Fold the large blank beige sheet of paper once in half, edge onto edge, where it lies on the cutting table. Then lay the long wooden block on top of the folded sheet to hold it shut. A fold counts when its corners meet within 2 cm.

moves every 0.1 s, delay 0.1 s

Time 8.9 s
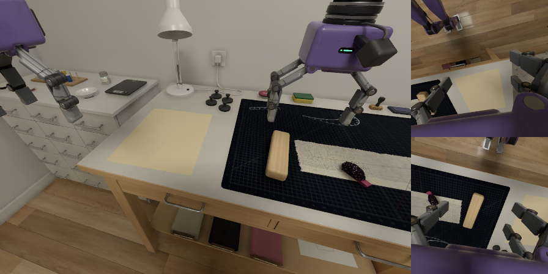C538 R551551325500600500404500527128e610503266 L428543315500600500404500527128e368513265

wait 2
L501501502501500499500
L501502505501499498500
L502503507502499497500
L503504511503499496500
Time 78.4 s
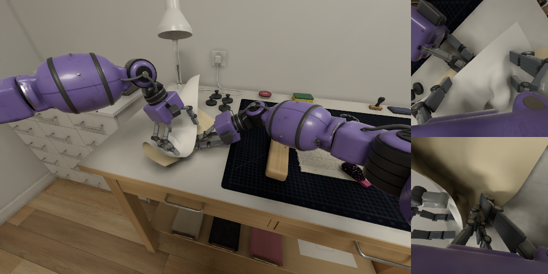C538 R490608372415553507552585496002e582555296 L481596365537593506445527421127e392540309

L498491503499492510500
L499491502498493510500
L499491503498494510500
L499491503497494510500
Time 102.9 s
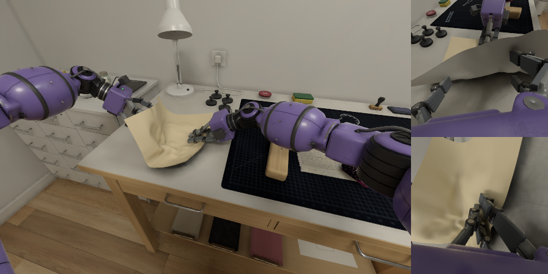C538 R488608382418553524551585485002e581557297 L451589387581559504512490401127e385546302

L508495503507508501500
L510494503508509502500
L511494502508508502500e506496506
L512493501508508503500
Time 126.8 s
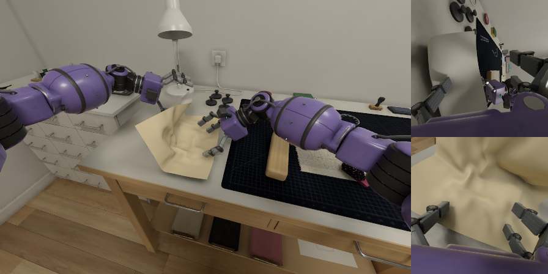C538 R498607372424564508498485599128e585560294 L480579405589541520540409509128e398547313

hold
hold
hold
hold
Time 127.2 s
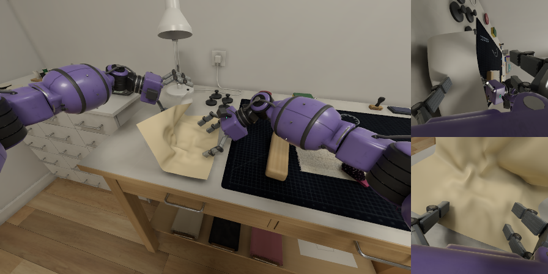C538 R498607372424564508498485599128e585560294 L480579405589541520540409509128e398547313

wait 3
R500504501500501500500
R500505501499503500500 L501500501
L507497500500500499500
R501506500 L514493498500500497500
L518493497501500495500
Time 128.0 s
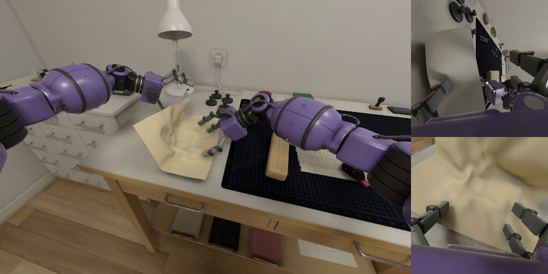C538 R497607372424564510500486599128e586560293 L482578405589540520539408508128e398547314

L516495498501500495500
L510498499e500499499
hold
hold
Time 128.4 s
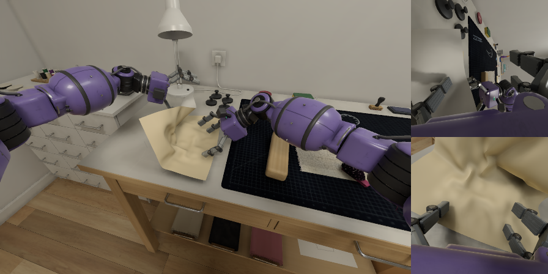C538 R497607372424564510500486599128e586560293 L487576404591535521534406508128e398547314

hold
hold
hold
hold
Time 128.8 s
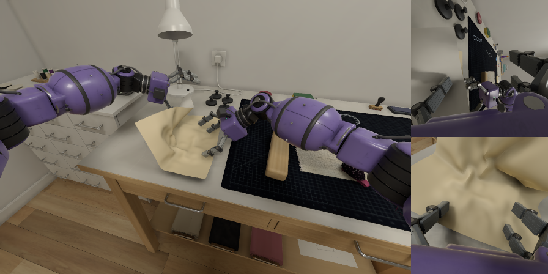C538 R497607372424564510500486599128e586560293 L487576404591535521534406508128e398547314

hold
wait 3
L488499503500500501500
L476497505499500503500
L468499506499500505500
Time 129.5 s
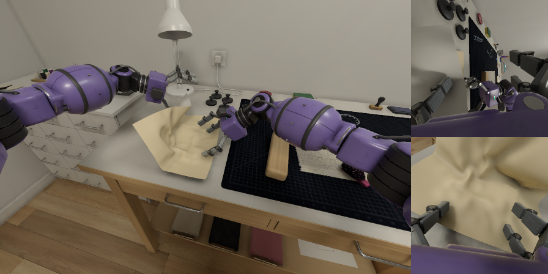C538 R497607372424564510500486599128e586560293 L482575405591537521536407508128e397546313

L469503505498500507495
L468509505498499508500
L468515505498499508489
L470522504498499508500
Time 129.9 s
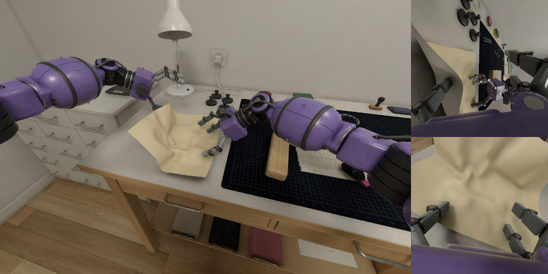C538 R497607372424564510500486599128e586560294 L468579407586547520546412510117e396544312

L473525504498499509493
L474527503497498509500
L476526502498498507500
L485518501499499505500
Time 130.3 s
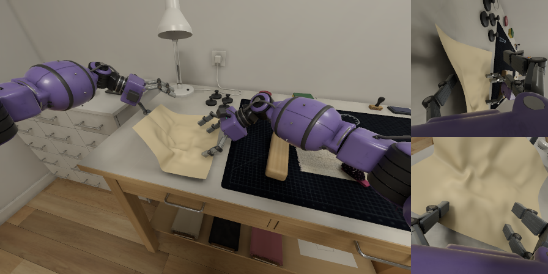C538 R497607372424564510500486599128e586560293 L456590407579558520556418514110e396545312

hold
hold
hold
L504503499499503504483
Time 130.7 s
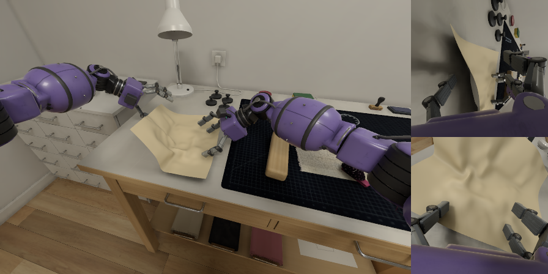C538 R497607372424564510500486599128e586560293 L455591408578559520557419515110e396545312

L508506497498506508465
L510508497498507510500
L509508497498507509460
L509510498498506508460
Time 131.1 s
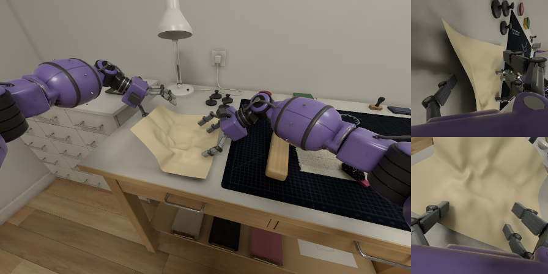C538 R497607372424564510500486599128e586560294 L459594406571569511568428510104e401543316

L508511499499505507460
L507512499499503506460
L505512499499502504460
L501511499500501502460
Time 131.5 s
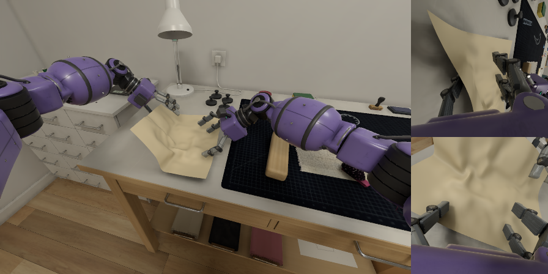C538 R497607372424564510500486599128e586560294 L462599405566575506575434507070e406543319

L497509500500500501460
L495508501500500500460
L496509500500500500460
L498506500500500500470
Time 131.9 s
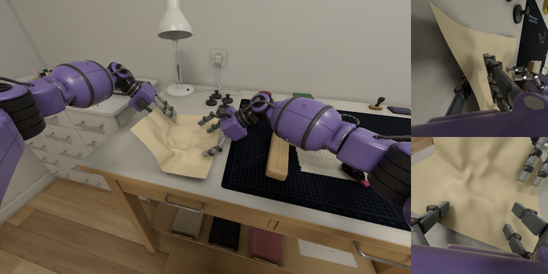C538 R497607372424564510500486599128e586560293 L460602405565576507575435507030e405545318

hold
hold
hold
hold
